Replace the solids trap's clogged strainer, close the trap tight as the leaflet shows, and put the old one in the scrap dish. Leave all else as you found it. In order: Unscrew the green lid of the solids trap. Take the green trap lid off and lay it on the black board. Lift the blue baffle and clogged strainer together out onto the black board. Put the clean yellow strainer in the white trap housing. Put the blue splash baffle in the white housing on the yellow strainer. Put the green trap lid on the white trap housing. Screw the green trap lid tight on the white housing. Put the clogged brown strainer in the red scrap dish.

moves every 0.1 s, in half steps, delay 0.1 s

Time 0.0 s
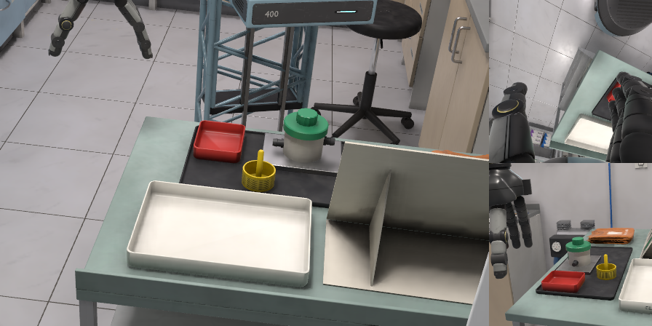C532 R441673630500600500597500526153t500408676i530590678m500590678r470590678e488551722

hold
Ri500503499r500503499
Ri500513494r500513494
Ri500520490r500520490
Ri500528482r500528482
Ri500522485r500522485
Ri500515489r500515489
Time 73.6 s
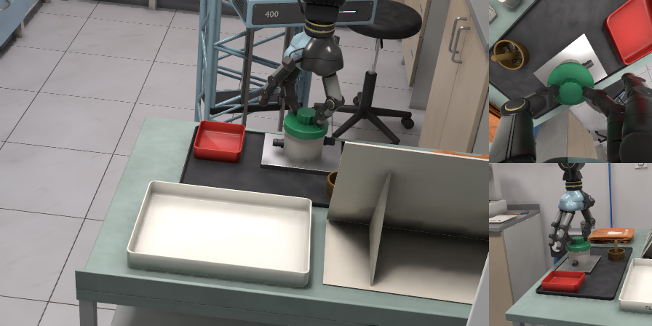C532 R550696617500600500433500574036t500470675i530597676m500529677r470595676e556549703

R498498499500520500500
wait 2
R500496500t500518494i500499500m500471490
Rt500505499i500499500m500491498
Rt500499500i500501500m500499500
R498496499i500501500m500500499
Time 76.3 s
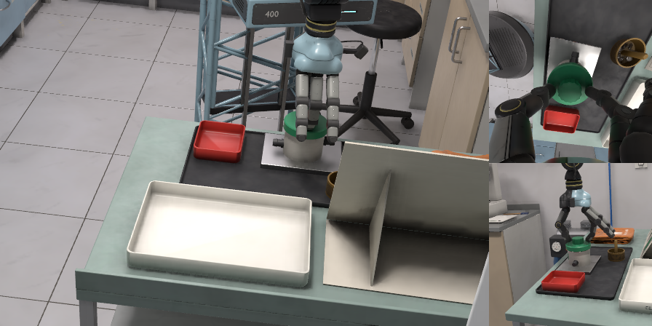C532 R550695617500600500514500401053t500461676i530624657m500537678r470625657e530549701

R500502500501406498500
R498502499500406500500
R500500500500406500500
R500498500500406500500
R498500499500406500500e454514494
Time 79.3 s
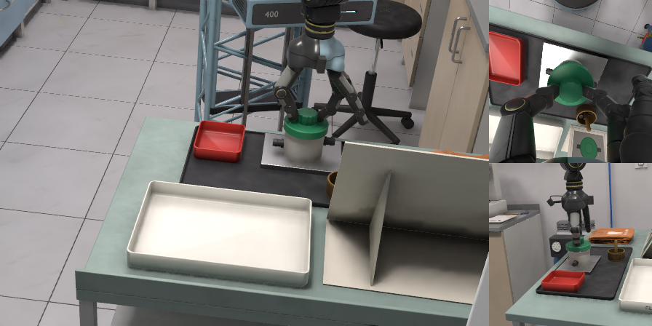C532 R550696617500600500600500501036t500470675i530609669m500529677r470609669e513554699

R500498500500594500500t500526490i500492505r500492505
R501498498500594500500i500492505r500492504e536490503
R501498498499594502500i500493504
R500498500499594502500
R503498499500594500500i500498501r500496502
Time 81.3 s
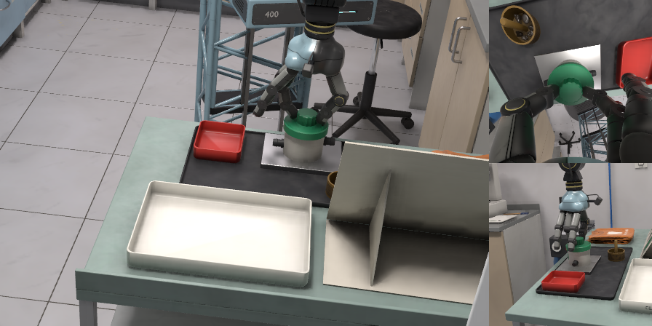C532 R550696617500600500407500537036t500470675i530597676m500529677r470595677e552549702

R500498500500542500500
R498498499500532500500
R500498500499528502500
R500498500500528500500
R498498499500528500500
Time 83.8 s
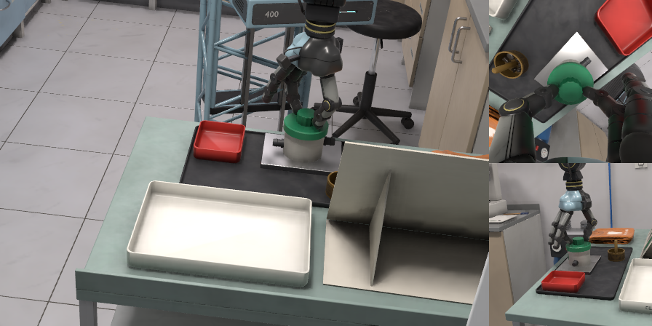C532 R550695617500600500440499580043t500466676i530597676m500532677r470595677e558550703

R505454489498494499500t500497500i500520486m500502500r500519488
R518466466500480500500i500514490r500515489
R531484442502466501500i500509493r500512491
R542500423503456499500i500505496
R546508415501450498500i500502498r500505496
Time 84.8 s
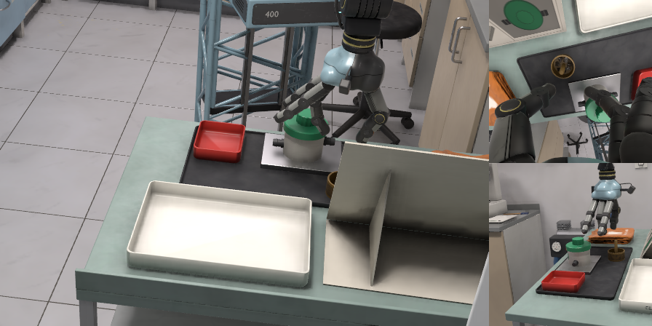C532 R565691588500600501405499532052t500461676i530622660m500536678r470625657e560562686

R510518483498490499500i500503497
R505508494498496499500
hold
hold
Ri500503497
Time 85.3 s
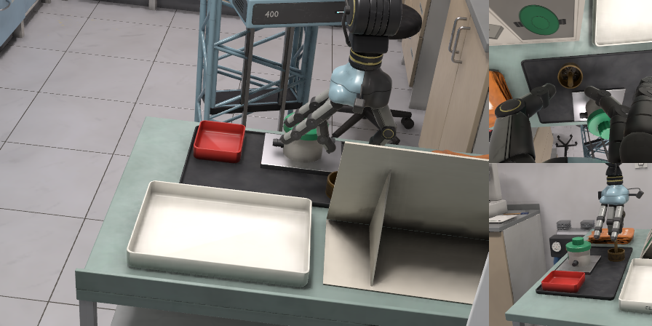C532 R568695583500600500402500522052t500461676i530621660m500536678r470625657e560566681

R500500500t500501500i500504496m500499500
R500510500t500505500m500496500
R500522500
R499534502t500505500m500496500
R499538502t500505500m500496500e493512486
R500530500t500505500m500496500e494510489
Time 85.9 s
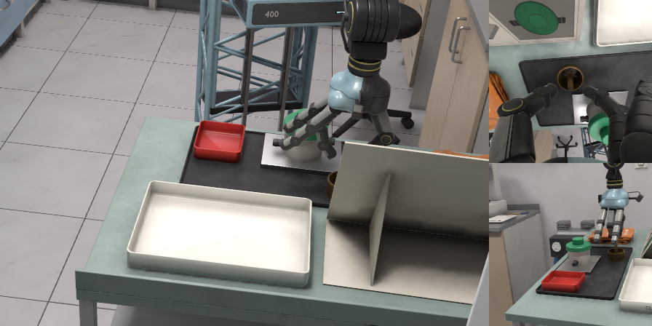C532 R568699583500600500403500522044t500465676i530620661m500533678r470625657e560568680

R498518499t500505500m500496500
Rt500504500m500496500
R500502500t500504500m500496500
Rt500504500m500496500
Rt500504500m500496500
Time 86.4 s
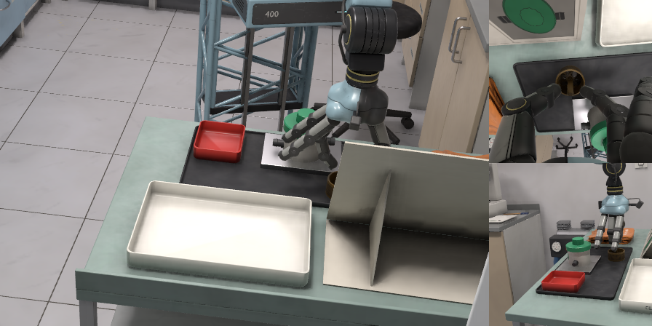C532 R568704583500600500403500522033t500471676i530620661m500527678r470625657e560570678

Rt500504500m500496500
Rt500504500m500496500
Rt500504500m500496500
Rt500504500m500496500
Rt500504500m500496500
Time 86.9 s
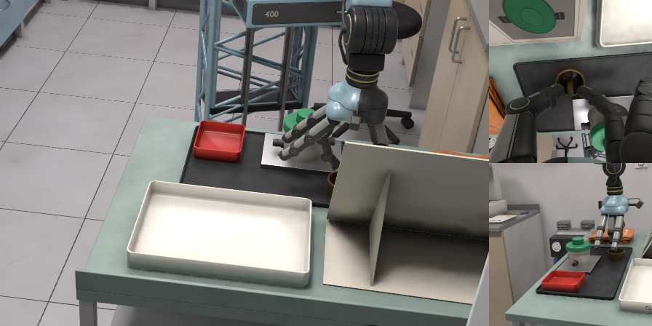C532 R568704583500600500403500522021t500477676i530620661m500521678r470625657e560570678

Rt500504500m500496500
Rt500504500m500496500
Rt500504500m500496500
Rt500504500m500496500
Rt500499500m500496500
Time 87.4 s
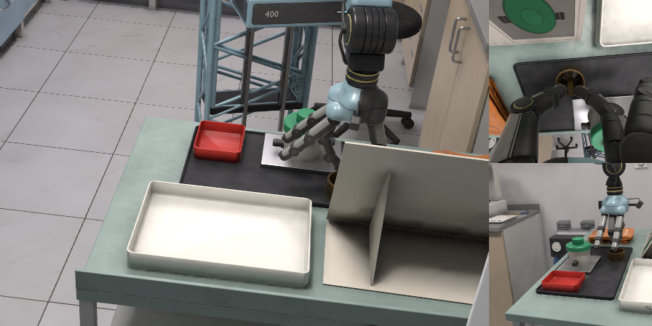C532 R568704583500600500403500522010t500482676i530620661m500515678r470625657e560570678

Rt500502499i500504496m500496498r500499501
Rt500506497i500501499m500490495r500495504
Rt500511496i500497503m500485493r500493506
Rt500511496i500494505r500493506
Rt500511496i500493505r500492506
Ri500493505m500485494r500492506
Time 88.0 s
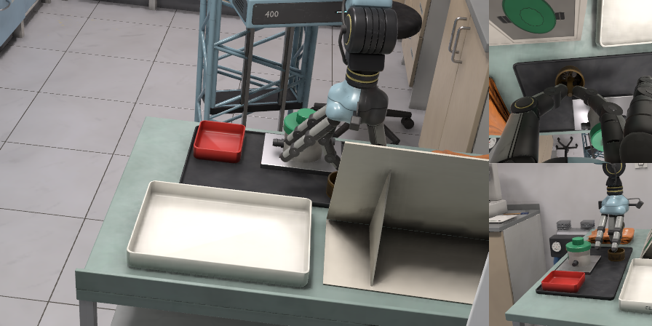C532 R568704583500600500403500522007t500484675i530617664m500513677r470619662e560570678

Ri500495504r500492506
R500496500i500494504r500492505
R500488500i500496503r500492505
R497474503i500498501
R483454512r500494503
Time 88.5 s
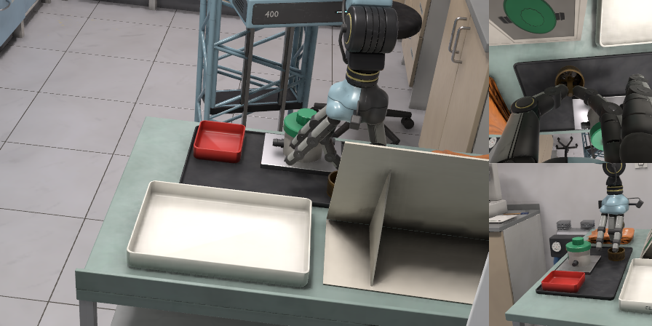C532 R568703583500600500403500522006t500484675i530606672m500513677r470606671e560569678

R466438522
R451430530r500495502
R445428534r500495502
R437436541r500495502
R429448544
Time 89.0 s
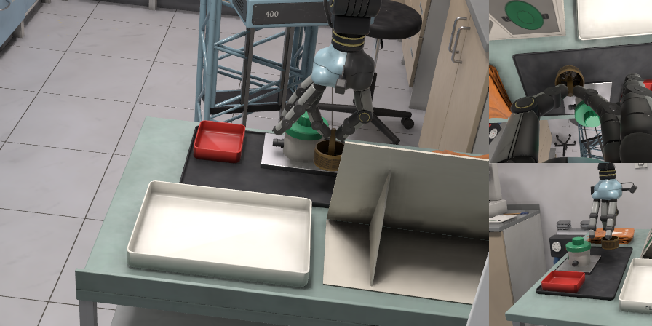C532 R558687589500600500403500522006t500484675i530603673m500514677r470599674e555559689

R421470547
R415490551
R413498555
R413502555
R417512552
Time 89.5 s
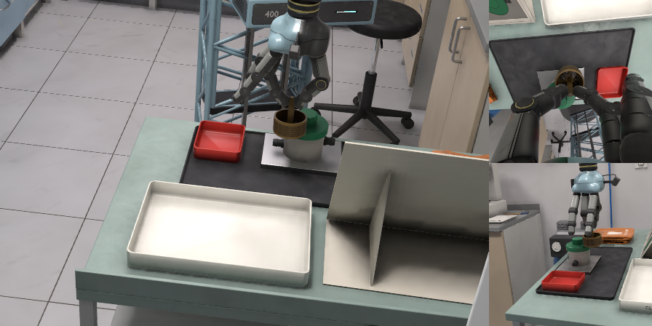C532 R537680602500600500402500522006t500484675i530603674m500514677r470596676e546550700

R417526550
R420538549
R426544545
R438540538
R451534530500500500500
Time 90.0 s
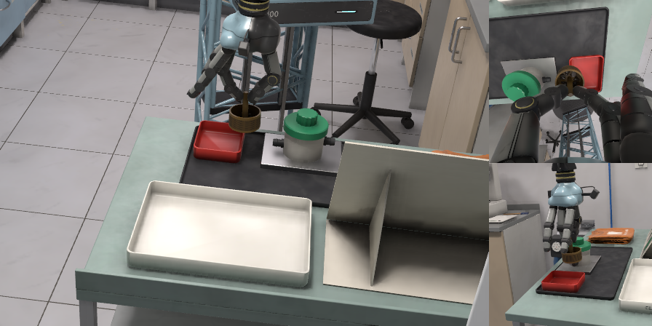C532 R515688616500600500402500522006t500484675i530603674m500514677r470596676e537547704

R466522522
R480512515e484500501
R492504507
R497502503
hold
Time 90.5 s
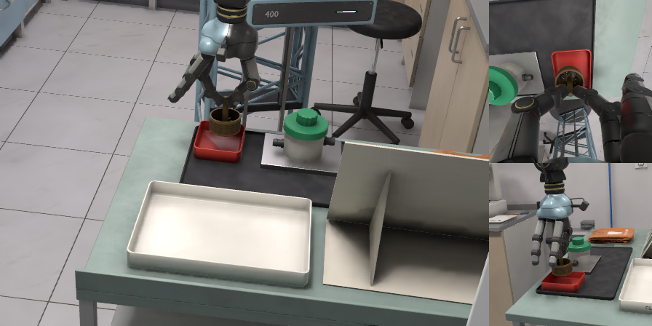C532 R507693621500600500402500522006t500484675i530603674m500514677r470596676e533548704

hold
R496506498
R494514495
R494526495
R495534497
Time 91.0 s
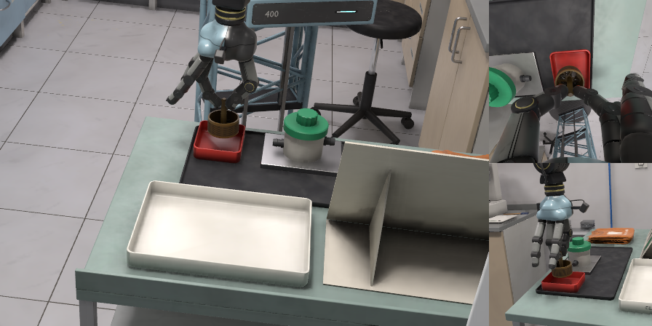C532 R506695621500600500402500522006t500484675i530603674m500514677r470596676e532549702

R498532499
R500528500
R502518501
R500510500
hold
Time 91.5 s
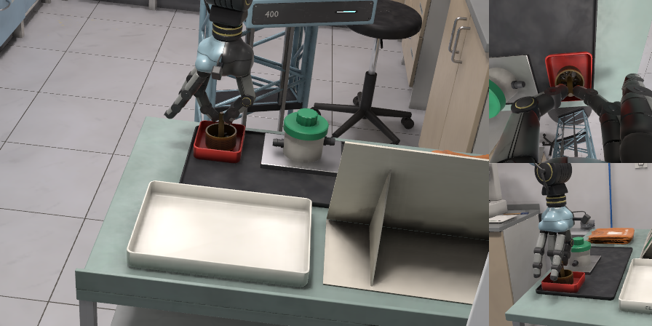C532 R505703620500600500402500522006t500484675i530603674m500514677r470596676e531552698

hold
hold
Rt500505498i500503498m500492497
Rt500499500i500501500m500499500
Rm500501500
hold
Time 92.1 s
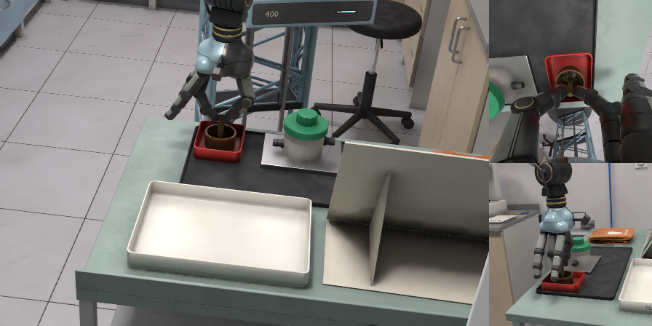C532 R505703620500600500402500522008t500483675i530603674m500514677r470596676e531552697

R500498500t500499500m500501500
R500496500m500501500r500502499
R500486500t500495500i500503498m500505500r500505498
R500472500t500491500i500512492m500510500r500515492
R500444500t500488500i500516488m500512500r500517490
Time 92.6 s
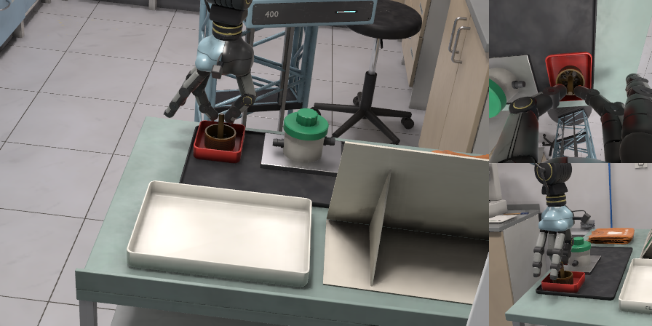C532 R505701620500600500402500522015t500480675i530604672m500518678r470599674e532551698

R500420500t500487500i500515488m500513500r500516490
R500404500t500490500i500510492r500515489
R500400500i500509492r500511491
R499410502m500503500r500508494
R500424500i500505496
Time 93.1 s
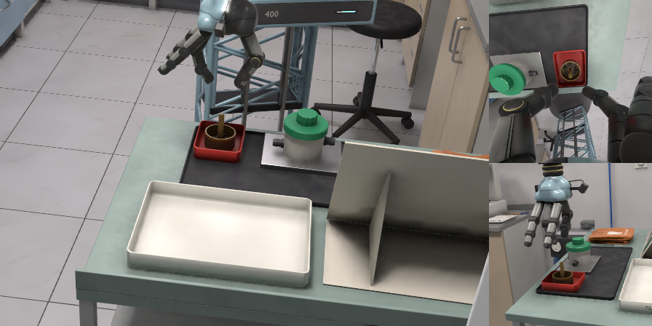C532 R505678620500600499403500522043t500466676i530620661m500532678r470621659e534544710

R500448500i500503497
R498470499i500505496
R498486499
hold
hold
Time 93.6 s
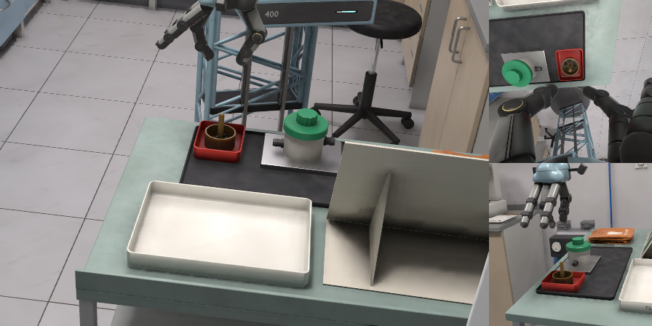C532 R505668620500600500402500522045t500465676i530624657m500533678r470624657e535541716

hold
hold
hold
hold
hold
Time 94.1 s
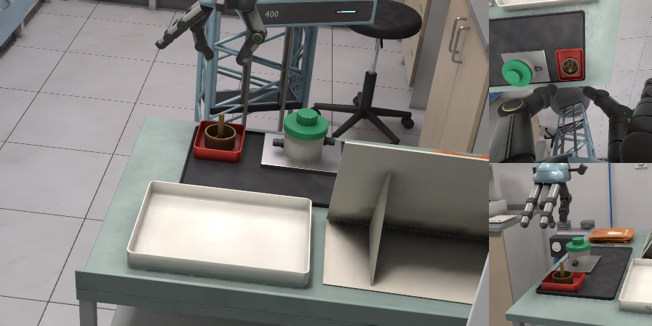C532 R505668620500600500402500522045t500465676i530625657m500533678r470624657e535541716

hold
hold
hold
hold
hold
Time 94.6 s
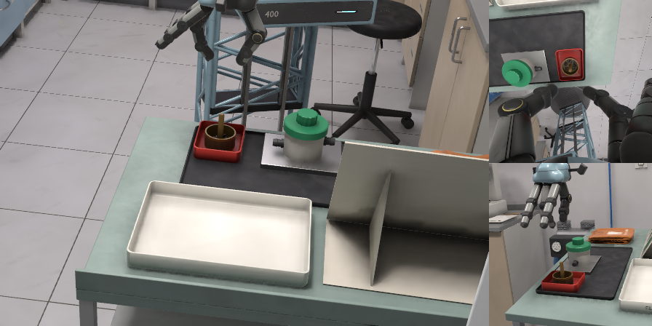C532 R505668620500600500402500522045t500465676i530625657m500533678r470624657e535541716

done
